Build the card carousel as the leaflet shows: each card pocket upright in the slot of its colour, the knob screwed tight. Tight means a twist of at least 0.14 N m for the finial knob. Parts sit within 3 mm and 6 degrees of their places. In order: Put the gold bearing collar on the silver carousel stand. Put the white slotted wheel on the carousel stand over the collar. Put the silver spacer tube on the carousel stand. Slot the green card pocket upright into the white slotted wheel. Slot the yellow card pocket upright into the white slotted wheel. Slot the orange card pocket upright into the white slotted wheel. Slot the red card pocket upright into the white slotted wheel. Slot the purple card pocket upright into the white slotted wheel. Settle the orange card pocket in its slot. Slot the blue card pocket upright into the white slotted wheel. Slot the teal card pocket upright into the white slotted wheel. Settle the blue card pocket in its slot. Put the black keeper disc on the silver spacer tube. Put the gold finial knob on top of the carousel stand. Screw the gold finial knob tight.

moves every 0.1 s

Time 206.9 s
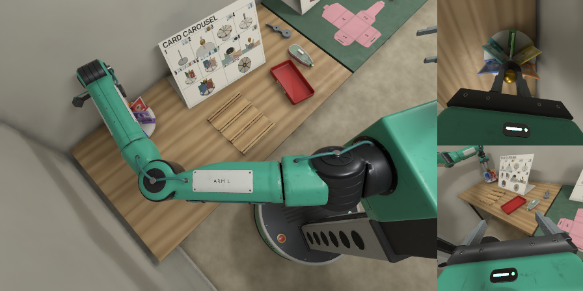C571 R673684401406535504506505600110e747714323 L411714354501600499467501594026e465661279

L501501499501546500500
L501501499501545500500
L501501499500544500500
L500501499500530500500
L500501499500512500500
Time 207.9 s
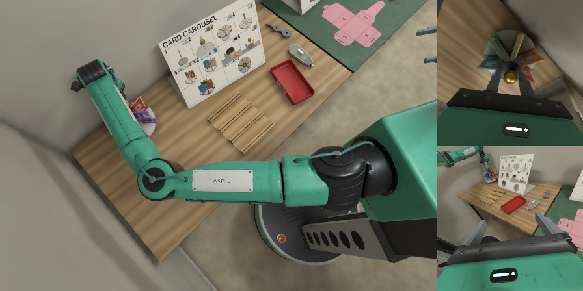C571 R673684402406535504506505600110e747714323 L411715354501600499513501599036e465661279

L502498499500450501500
L502498499500450500500
L501498499500449500500
L501498500500450500500
L501498499500450500500
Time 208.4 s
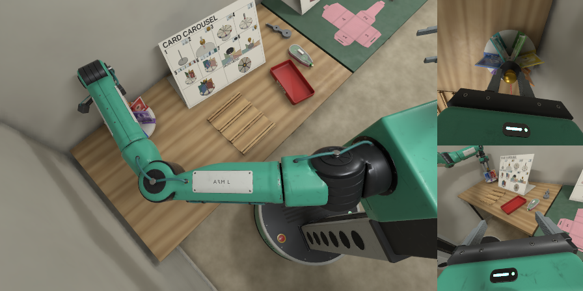C571 R673684401406535504506505600110e747714323 L411714354500600499426501567036e465662279

L502499499500450500500
L502499499500450500500
L501498499500449499500
L501498499500453499500
L501499499500471500500
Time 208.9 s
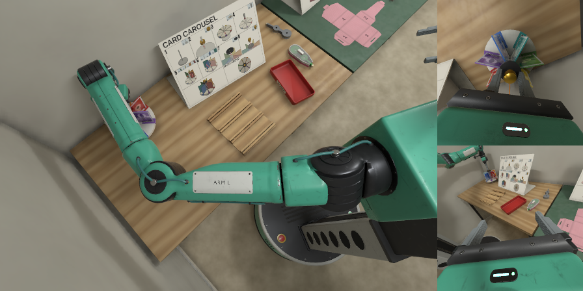C571 R673684401406535504506505600110e747714323 L411714354501600499402501479036e466663279

hold
hold
hold
L501498499500510500483
L501498499500528500500
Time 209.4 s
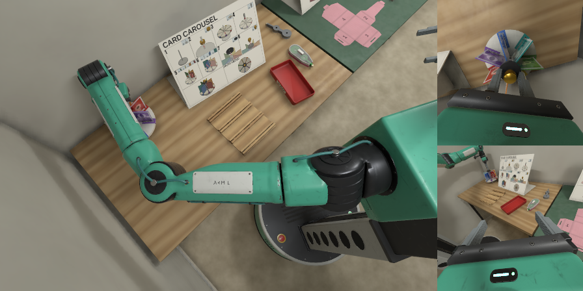C571 R673684401406535504506505600110e747714323 L411714354500600499403500477029e466663279

L501499499500541500500
L501499499500545500500
L501500499500545500500
L501500500500545500492
L501500500500545501500
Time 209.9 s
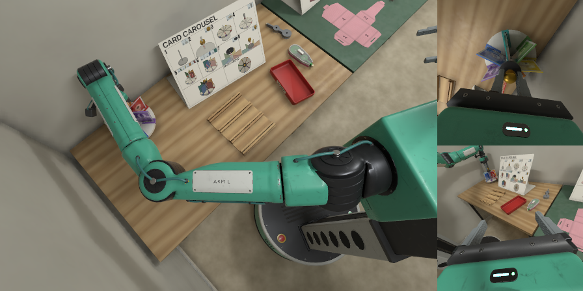C571 R673684401406535504506505600110e747714323 L411714354501600499417501556026e465662279

L501501499501545500500
L501501499501545500500
L501501499500545500500
L501501499500545500500
L501501499501545500500
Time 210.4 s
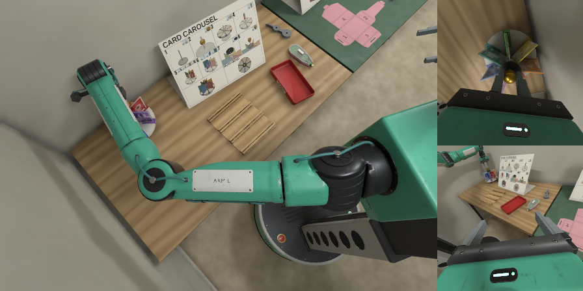C571 R673684401406535504506505600110e747714323 L411714354501600499489501599026e465661279

L501501499500535500500
L501501499500516500500
hold
hold
L501499499500477500514
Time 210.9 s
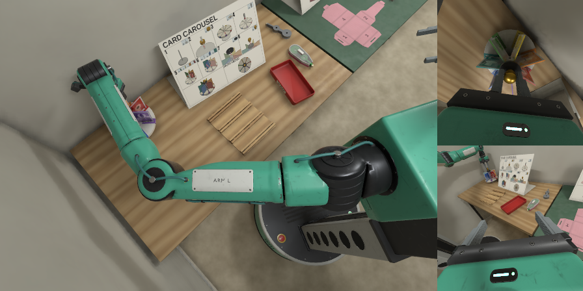C571 R673684401406535504506505600110e747714323 L411714354501600499520501598026e465660279

L501500499500454500510
L501500499500446500500
L502498499500446500500
L502497499500446500500
L501498499499446500500
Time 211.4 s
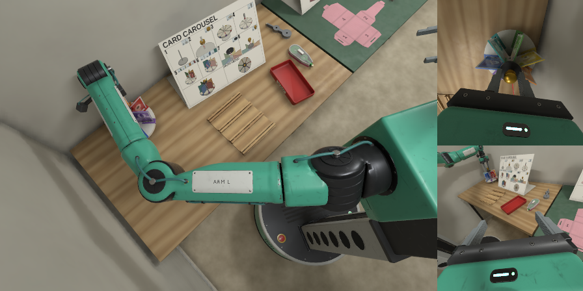C571 R673684401406535504506505600110e747714323 L411715353501600499431501572036e465661278

L501498500499446500500
L501498500500449500500
L502498499500469500500
L501498498500489500500
hold
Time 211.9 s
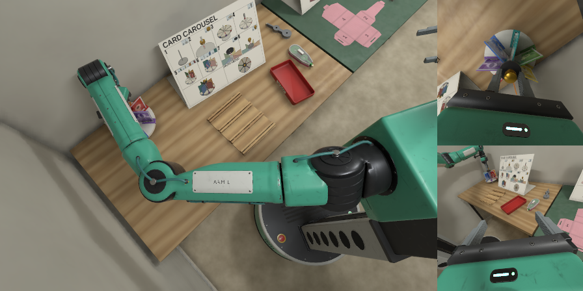C571 R673684401406535504506505600110e747714323 L411714354501600499401501511036e465662279

L501499499
L501499500500502500482
L501499500500508500500
L501499499500514500500
L501499499500517500500
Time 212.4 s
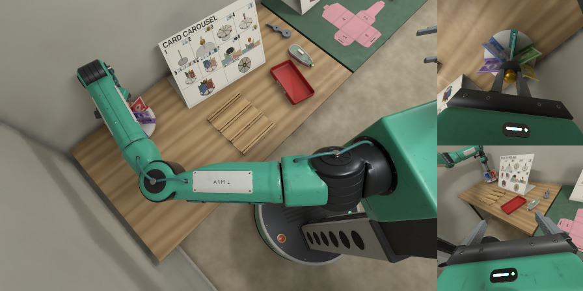C571 R673684401406535504506505600110e747714323 L411714354501600499402501522026e465662279

L501500499500518500500
L501501499500518500500
L501502499500518500500
L501502499500518500500
L501502499500516500500
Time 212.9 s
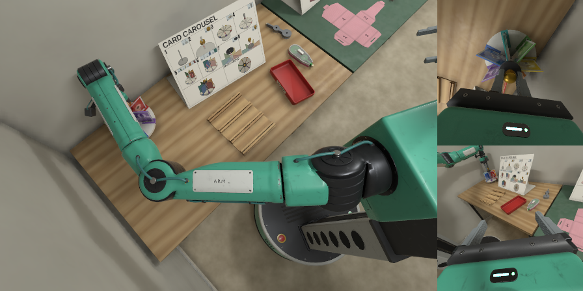C571 R673684401406535504506505600110e747714323 L411714354501600499416501554026e465662279

L501502499500510500500
hold
hold
L501502499501501500500
L501502499501505500500
